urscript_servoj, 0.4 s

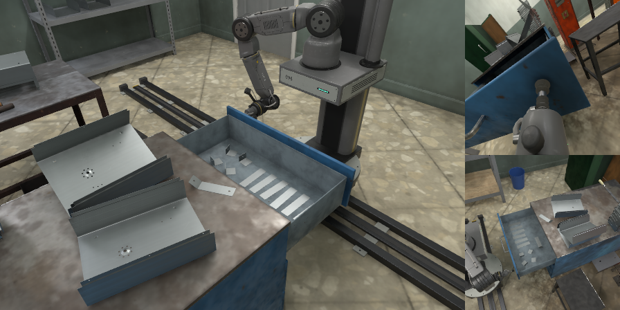R joints 71 95 0 110 106 98 -3, 324 -202 105, 100 1 0, 1 -94 -35, 40. Torso joints 355. Camera 1137 733 843, -51 -62 -60, -75 66 -4
servoj([1.2435, 1.6563, -0.0075, 1.9188, 1.8585, 1.7089, -0.0545])
rq_move(0)
set_torso([0.355])

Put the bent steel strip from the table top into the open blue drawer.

servoj([1.1879, 1.4571, -0.0757, 2.0814, 1.8064, 1.6577, -0.1178])
